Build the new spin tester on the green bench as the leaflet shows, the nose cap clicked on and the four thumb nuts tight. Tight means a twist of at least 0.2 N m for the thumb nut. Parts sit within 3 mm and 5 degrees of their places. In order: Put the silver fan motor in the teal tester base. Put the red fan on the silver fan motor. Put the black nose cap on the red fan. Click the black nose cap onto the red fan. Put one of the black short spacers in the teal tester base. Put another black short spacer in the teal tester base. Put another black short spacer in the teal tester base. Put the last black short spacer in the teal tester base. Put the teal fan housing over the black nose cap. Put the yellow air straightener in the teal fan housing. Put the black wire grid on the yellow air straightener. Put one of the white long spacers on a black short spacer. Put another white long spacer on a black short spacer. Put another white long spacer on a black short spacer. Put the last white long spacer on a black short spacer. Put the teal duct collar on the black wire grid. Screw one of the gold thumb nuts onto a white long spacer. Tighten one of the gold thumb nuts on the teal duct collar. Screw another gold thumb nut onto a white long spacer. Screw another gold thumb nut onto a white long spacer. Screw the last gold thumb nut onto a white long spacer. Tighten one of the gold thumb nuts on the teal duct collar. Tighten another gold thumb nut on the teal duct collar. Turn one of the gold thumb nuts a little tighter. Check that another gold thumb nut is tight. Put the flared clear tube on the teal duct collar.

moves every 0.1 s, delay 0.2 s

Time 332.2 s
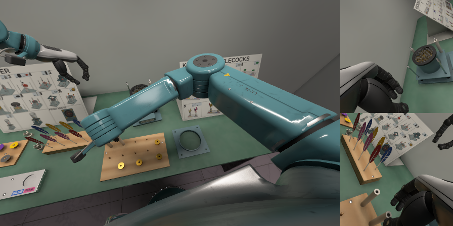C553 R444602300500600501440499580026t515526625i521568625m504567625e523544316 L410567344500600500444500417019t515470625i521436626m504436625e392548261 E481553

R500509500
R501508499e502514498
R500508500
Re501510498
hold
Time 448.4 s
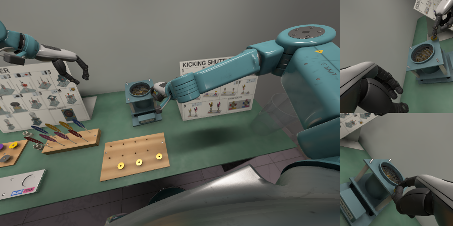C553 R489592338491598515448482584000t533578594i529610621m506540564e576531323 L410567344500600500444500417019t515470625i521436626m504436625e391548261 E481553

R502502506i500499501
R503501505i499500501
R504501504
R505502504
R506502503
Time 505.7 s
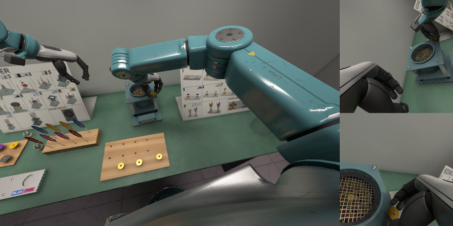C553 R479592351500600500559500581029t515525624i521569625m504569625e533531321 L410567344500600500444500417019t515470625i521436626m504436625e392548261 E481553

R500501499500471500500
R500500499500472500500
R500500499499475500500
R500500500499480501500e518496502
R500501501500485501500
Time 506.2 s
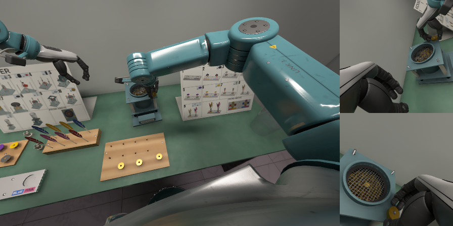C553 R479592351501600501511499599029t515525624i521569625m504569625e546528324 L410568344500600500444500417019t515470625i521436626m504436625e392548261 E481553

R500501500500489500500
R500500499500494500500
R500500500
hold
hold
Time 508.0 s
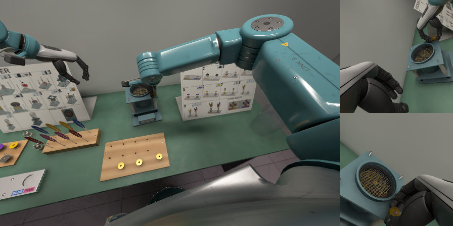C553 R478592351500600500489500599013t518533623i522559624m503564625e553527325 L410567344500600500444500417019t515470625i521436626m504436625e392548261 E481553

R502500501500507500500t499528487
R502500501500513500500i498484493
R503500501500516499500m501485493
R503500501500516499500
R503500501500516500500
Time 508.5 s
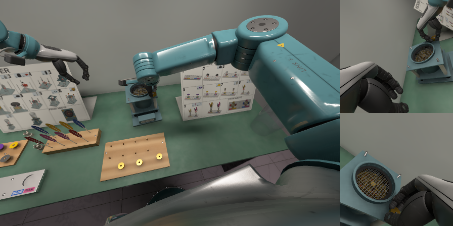C553 R478592351500600500501500600011t518535623i521557624m504564625e551527324 L410567344500600500444500417019t515470625i521436626m504436625e392548261 E481553

R503500501500516500500t498528487e488499498
R503500500500510500500
hold
hold
R504500500499507499500
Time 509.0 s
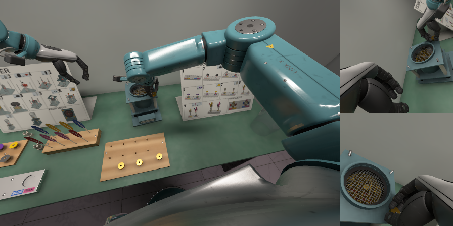C553 R478592351499600500524500597011t518535623i522557624m504564625e544528323 L410567344500600500444500417019t515470625i521436626m504436625e392548261 E481553

R504500500499514499500t497528487i499486494m501484493
R504500500500517499500
R505500499500517500500
R505500499500516500500
R505500499500515499500
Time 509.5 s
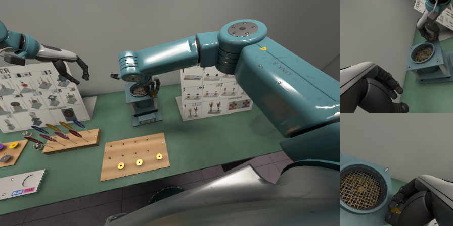C553 R478592351500600500541500591010t518535623i523556623m503564625e540529323 L410567344500600500444500417019t515470625i521436626m504436625e392548261 E481553

R505500499500510499500
hold
Rt496528487i497488494m502483492
hold
hold
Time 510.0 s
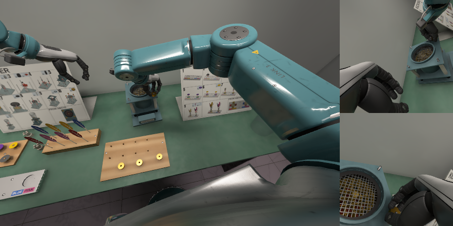C553 R478592351500600501555500583010t518535623i523556623m503564625e536530322 L410567344500600500444500417019t515470625i521436626m504436625e392548261 E481553

R505499498499507500500
R505499498499514500500
R505500498499517499500
R505499498500517499500e488501496
R505499498500516499500
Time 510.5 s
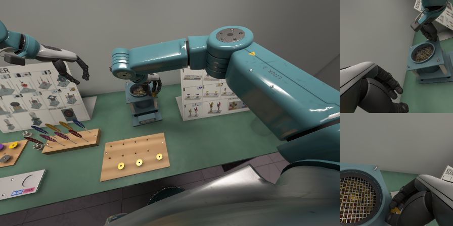C553 R479592351499600500565500576011t517534623i521556623m505564625e534531321 L410567344500600500444500417019t515470625i521436626m504436625e392548261 E481553

R505499498500515499500t496528487
R504499497499510499500
hold
hold
Rt497522491i499491496m500487494
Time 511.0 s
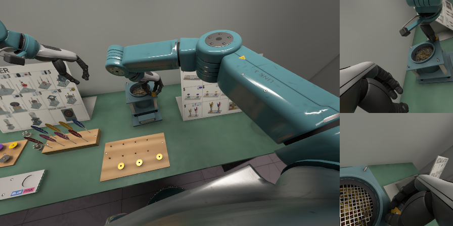C553 R479592352500600500581500559011t516534623i521556623m505564625e528532318 L410567344500600500444500417019t515470625i521436626m504436625e392548261 E481553

Rt498508498i500497499m500495498
Rt500499500i500501500m500501500
Rt500499500i500501500
Rt499499500i499501500m500502500
Rt498499500i499502500m500502500
Rt498495500i499505500m500505500
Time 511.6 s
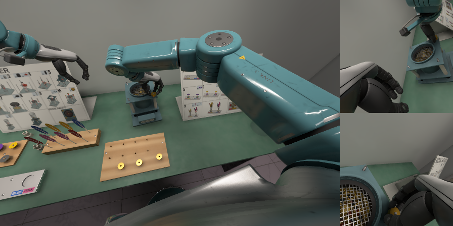C553 R479592352500600500581500559016t518531624i522559624m504566625e528532319 L410567344500600500444500417019t515470625i521436626m504436625e392548261 E481553

Rt497494500i499508501m500503500
Rt497494500i499509501m500501500
Rm500499500
Rt500499500i500501500
Rt500501500i500499500
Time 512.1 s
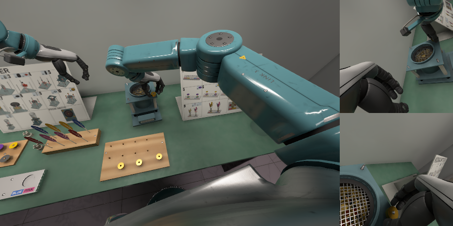C553 R479592351500600500581500559030t515524624i521569625m504570625e528532319 L410567344500600500444500417019t515470625i521436626m504436625e391548261 E481553

hold
hold
R500500500500497500500
R500500500500494500500
R500500500500488500500
R500500499500483500500
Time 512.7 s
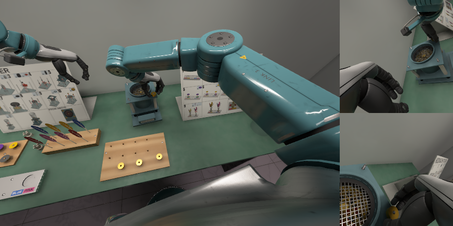C553 R479592351500600500579500561029t515524624i521569625m504569625e528532319 L410567344500600500444500417019t515470625i521436626m504436625e392548261 E481553

R500500500500477500500
R500500500500473500500e523491506
R500500500500471501500
R500499500500471501500
R500500500500471500500
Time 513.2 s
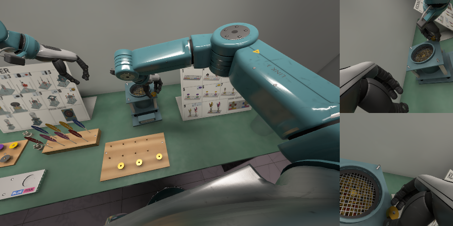C553 R479592351500600500550500586029t515525624i521569625m504569625e536530322 L410567344500600500444500417019t515470625i521436626m504436625e392548261 E481553

R500500500500472500500e525494504
R500500499500475500500
R500501499500480500500
R500501500500485500500
R501501500500489500500
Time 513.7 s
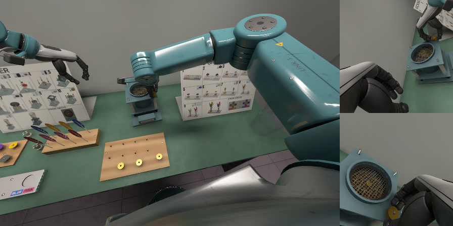C553 R479591351500600500503500600029t515525624i521569625m504569625e549527324 L410567344500600500444500417019t515470625i521436626m504436625e392548261 E481553

hold
hold
hold
Rt500504500i500496500m500495500
hold
Rt500504500i500496500m500495500
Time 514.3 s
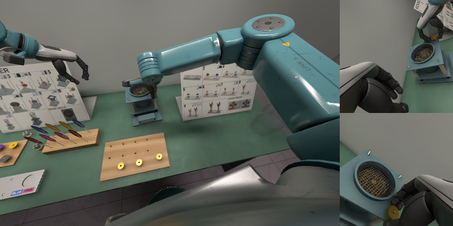C553 R479592351500600501490500600029t515525624i521569625m504569625e553527325 L410567344500600500444500417019t515470625i521436626m504436625e392548261 E481553

Rt500504500i500496500m500495500
Rt500499500i500496500m500495500
Rt501505499i500497499m500498499
Rt502520494i500489496m500494497
Rt504533487i499481493m500490495
Rt504535484i499479491m500489494
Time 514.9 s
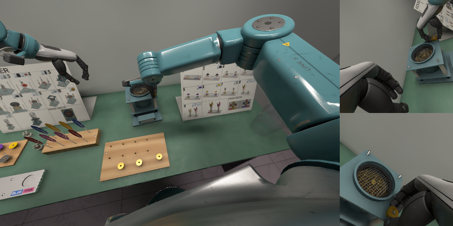C553 R479592351500600501490500600019t515528624i521563625m504562626e553527325 L410567344500600500444500417019t515470625i521436626m504436625e392548261 E481553

Rt504535484i498478491m501487494
Ri498478491
hold
hold
R500500501500506500500
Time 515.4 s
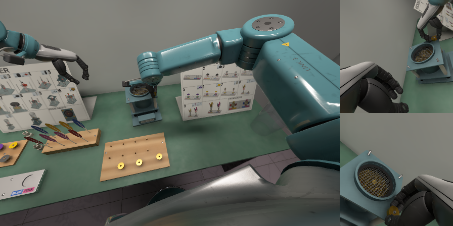C553 R479592351500600500490500600016t515531624i519563625m504562625e553527325 L410567344500600500444500417019t515470625i521436626m504436625e392548261 E481553

R500500501500513500500
R500500501500516500500
R501500501500516500500e486499498
R501499500500516500500
R501500500500515500500
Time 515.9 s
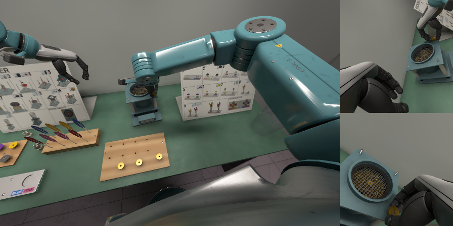C553 R479592351500600500508500600016t515531624i519563625m504562625e550528324 L410567344500600500444500417019t515470625i521436626m504436625e392548261 E481553

R500500500500509500500
hold
R500500500500501500500
hold
hold
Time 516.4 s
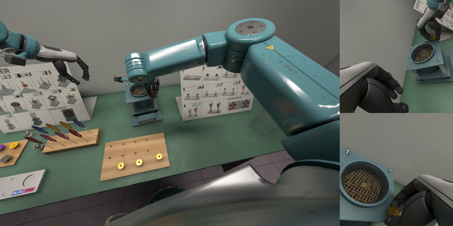C553 R479592351500600500524500597016t515531624i519563625m504562625e545528324 L410568344500600500444500417019t515470625i521436626m504436625e392548261 E481553

R501500500500506500500
R501500500500513500500
R500500500500516500500
R500500500500516500500
R500500500500516500500
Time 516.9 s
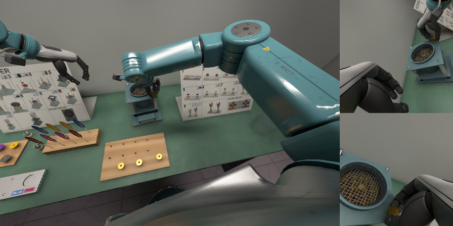C553 R479592351500600500536500593016t515531624i519563625m504562625e542529323 L410567344500600500444500417019t515470625i521436626m504436625e392548261 E481553

R500500500500515500500e487500497
R500500500500509500500
hold
R501499500500501500500
hold
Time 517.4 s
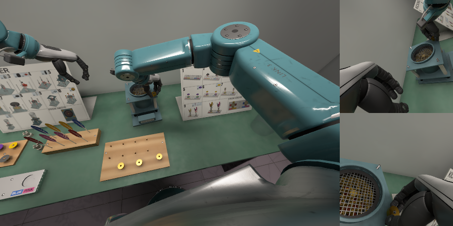C553 R479592351500600500556500583016t514531624i519563625m504562625e536529322 L410567344500600500444500417019t515470625i521436626m504436625e392548261 E481553

hold
R500500500500506500500
R500500500500513500500
R500500500500516500500
R500500500500516500500
R500500499500516500500
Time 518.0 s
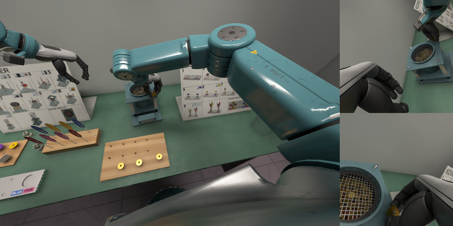C553 R479592351500600500563500577016t513531624i519563625m504562625e534530321 L410567344500600500444500417019t515470625i521436626m504436625e391548261 E481553

R500500499500515500500
R500500499500510500500
hold
hold
Rt505526490i501482493m500490496
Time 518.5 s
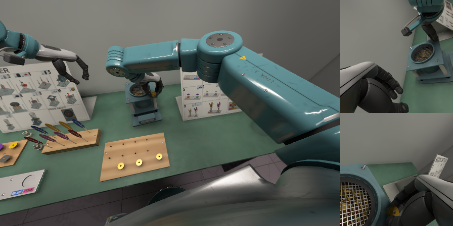C553 R479592351500600500581500559016t512531624i519563625m504562625e528533319 L410567344500600500444500417019t515470625i521436626m504436625e392548261 E481553

Rt502509498i501494499m500497499
Rt500499500i500501500m500501500
Rt500499500i499501500m500501500
R500500500t500499500i499502500m500502500
Rt500498500i499502500m500502500
Rt500494500i500505500m500505500
Rt502495500i501505500
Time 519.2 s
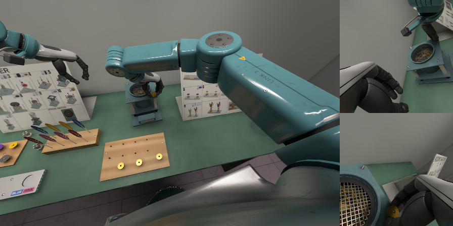C553 R479592351500600500581500558022t512529624i519566625m504564626e528533319 L410567344500600500444500417019t515470625i521436626m504436625e392548261 E481553

Rt502497500i502502500
Rt502500500i502499500
hold
Rt501501500
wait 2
R500500500500497500500
R499499500500493500500
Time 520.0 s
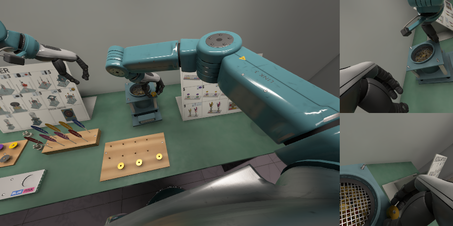C553 R479592351500600500581500558029t514525624i521569625m504569626e528533319 L410567344500600500444500417019t515470625i521436626m504436625e392548261 E481553

R499499500500488500500
R500499500500483500500
R500500500500477500500e518491505
R500500500500473500500
R500500499500471500500
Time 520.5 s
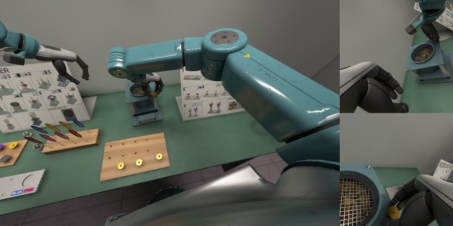C553 R479591351500600500570500571029t515525624i521569625m504569626e532532320 L410567344500600500444500417019t515470625i521436626m504436625e392548261 E481553

R500501499499471500500
R500500500499471500500
R500500500500472500500e525493504
R500500500500475500500
R500500500500480500500
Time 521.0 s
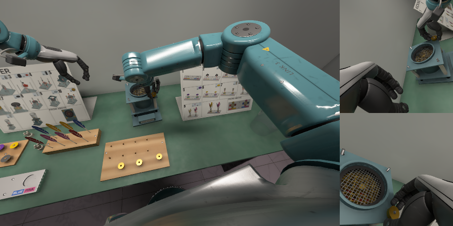C553 R479592351501600500526500597029t515525624i521569625m504569626e544529324 L410568344500600500444500417019t515470625i521436626m504436625e392549261 E481553

R500500500500485501500
R500500500500489501500
hold
R500501500500498500500
hold
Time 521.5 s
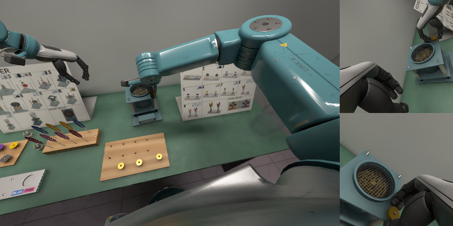C553 R479592351500600501491499600029t515525624i521569625m504569626e553527325 L410567344500600500444500417019t515470625i521436626m504436625e391548261 E481553

R500500500
hold
Rt501504500i500495500m500494500
hold
Rt500504500i500495500m500494499
Rt500503500i500495500m500494499
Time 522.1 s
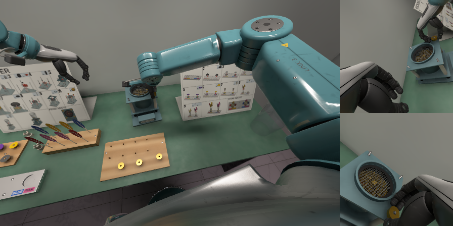C553 R479592351500600501490499599024t515527624i521566625m504566626e553527325 L410567344500600500444500417019t515470625i521436626m504436625e392548261 E481553

Rt500499500i500495500m500499499
Ri500494500
Rt501513497i499492497m500495498
Rt503526491i499484493m500490496
Rt504535486i499478490m501487495
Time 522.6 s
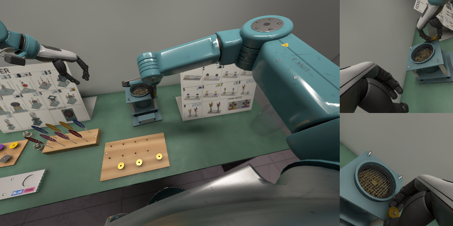C553 R479592351500600501490499599020t515527624i521561626m504564625e553527325 L410567344500600500444500417019t515470625i521436626m504436625e392548261 E481553

Rt503527490i499483493m501489496
Rt502523491i496487494m501490496
R501500501500502500500t503526489i494488494m500487494
R501500501499507500500t505530487i497483492m501486494
R502500501499513500500t506533485i498481491m501485493
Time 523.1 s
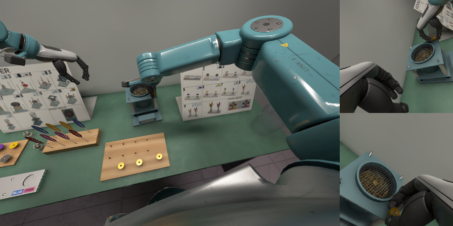C553 R479592351500600501489499599015t514531624i522558625m504563626e553527325 L410567344500600500444500417019t515470625i521436626m504436625e392548261 E481553

R502500501500516500500
R503500501500517499500e485499498
R504500500500517499500
R504500500500516499500
R504500499500510500500
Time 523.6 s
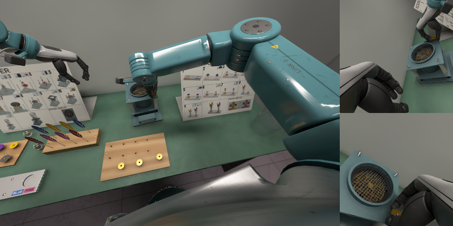C553 R478592351500600500513500599014t514531624i517558624m504563625e548528324 L410568344500600500444500417019t515470625i521436626m504436625e392548261 E481553

hold
R504500499500502499500
hold
hold
R504500499500507500500
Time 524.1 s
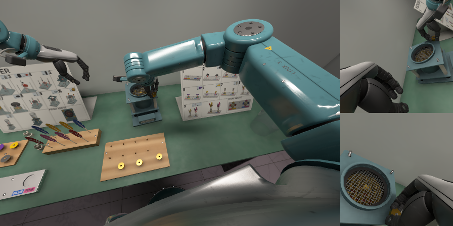C553 R478593351500600500524500597014t514531624i517558624m504563625e544529323 L410568344500600500444500417019t515470625i521436626m504436625e392548261 E481553

R504499499500514500500
R504499498499517499500
R504499498499517499500
R504499498500517499500
R504499497500516499500t505533485e488500497
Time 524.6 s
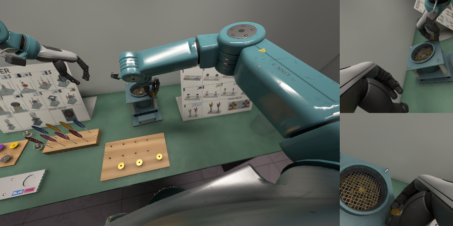C553 R478592352500600500541500591014t514531624i517558624m504563625e540530323 L410568344500600500444500417019t515470625i521436626m504436625e392548261 E481553

R504499497500510500500
hold
R504499497499502499500
hold
hold
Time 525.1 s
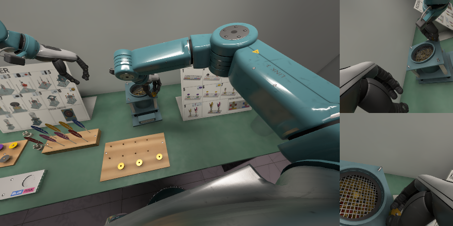C553 R478592352499600501555500583014t513531624i517558624m504563625e536530321 L410567344500600500444500417019t515470625i521436626m504436625e392548261 E481553

hold
R504499497500507500500
R504499497500514500500
R504499497499517499500
R503499497499517499500
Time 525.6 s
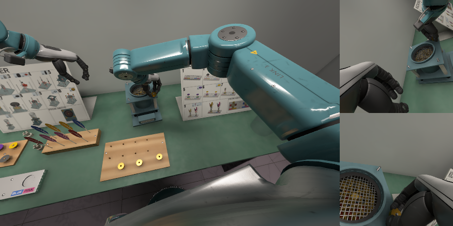C553 R478592352499600501560500580014t513531624i517558624m504563625e535530321 L410567344500600500444500417019t515470625i521436626m504436625e392548261 E481553

R503499496499517499500
R503499496500516500500i502482492m501484492
R501498494500510500500t499521489i502483492m501486495
R499498494t498515493
Rt497515492i500483492
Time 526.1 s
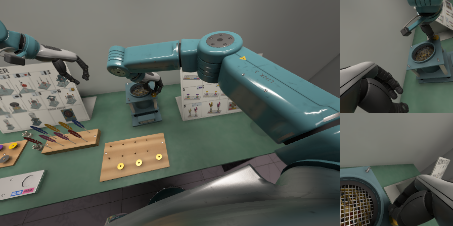C553 R479592352500600501580500560000t521549618i518553622m504560624e528533319 L410567344500600500444500417019t515470625i521436626m504436625e391548261 E481553

Rt497516491m500486494
Rt497517491i496481491m500485494
Rt496513493i496484493m500488495
Rt494498501i499497498m499497498
Rt493479505i500513501m499508499
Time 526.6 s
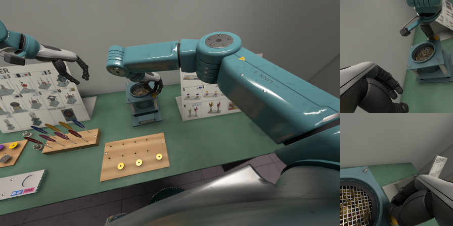C553 R479592352500600501581499559000t523550618i521553624m505560626e528533319 L410567344500600500444500417019t515470625i521436626m504436625e391548261 E481553

Rt492473506i500517502m499510500
Rt492471506i500515502m500511500
Rt491475503m500506500
Rt497491501m500502500
Rt499500500
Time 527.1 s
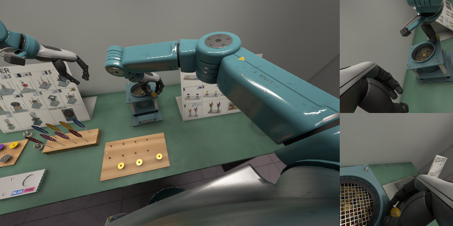C553 R479592351500600500581500559031t516524624i522570626m504571625e528533319 L410567344500600500444500417019t515470625i521436626m504436625e392548261 E481553

Rt501504500
hold
hold
R500500500500497500500t500501500i499497499
R501499499500494500500t501507499i499494499m500498500
R501499499500488500500t500502500i500498500
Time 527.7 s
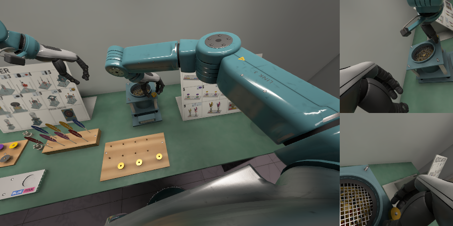C553 R479592351500600500581500559035t515522624i522571626m504572625e528533319 L410567344500600500444500417019t515470625i521436626m504436625e392548261 E481553

R501499499500483500500t500505499i500497499e515491505
R501499499500478500500t501511498i500493499m500495499
R500499499499475500500t500499500i500501500m500499500
R500500500499473500500i500504501
R501500501500472500500t499494501
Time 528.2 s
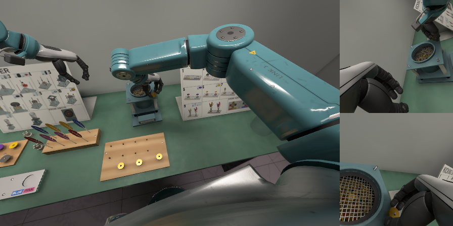C553 R479591351500600500560500580021t516530623i521564624m504568625e534530321 L410567344500600500444500417019t515470625i521436626m504436625e392548261 E481553

R500500500500472500500e525493505
R500500499500473500500t500499500
R500500499500476500500
R501500499500480501500
R501501499500485501500
